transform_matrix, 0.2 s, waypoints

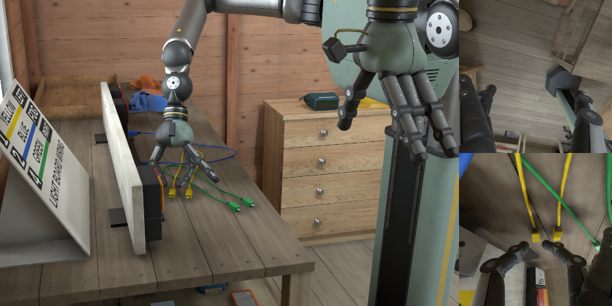R 523 -147 37, 23 44 -87, -90 45 -1, 20, tips 0 -20 145, 23 103 129, 0 18 147, -23 101 131. L 435 469 325, 0 0 -100, 0 -100 0, 126, tips 0 76 145, 23 -101 130, 0 -74 147, -23 -101 130. Base. Camera 889 1013 541, -38 -86 -34, -92 40 1
right matrix: -0.383 -0.895 0.226 0.523 -0.778 0.445 0.443 -0.147 -0.497 -0.006 -0.868 0.037; gripper: 0.020; thumb: 0.000 -0.020 0.145; index: 0.023 0.103 0.129; middle: 0.000 0.018 0.147; ring: -0.023 0.101 0.131
left matrix: 1.000 0.000 -0.002 0.435 0.000 -1.000 -0.001 0.469 -0.002 0.001 -1.000 0.325; gripper: 0.126; thumb: 0.000 0.076 0.145; index: 0.023 -0.101 0.130; middle: 0.000 -0.074 0.147; ring: -0.023 -0.101 0.130
base: 0.000 0.000 0.000

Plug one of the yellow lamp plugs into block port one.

right matrix: -0.384 -0.895 0.226 0.523 -0.778 0.445 0.443 -0.147 -0.497 -0.006 -0.868 0.031; gripper: 0.021; index: 0.023 0.103 0.128; ring: -0.023 0.103 0.129
left matrix: 1.000 0.000 -0.001 0.435 0.000 -1.000 -0.001 0.469 -0.001 0.001 -1.000 0.325; index: 0.023 -0.103 0.129; ring: -0.023 -0.103 0.129
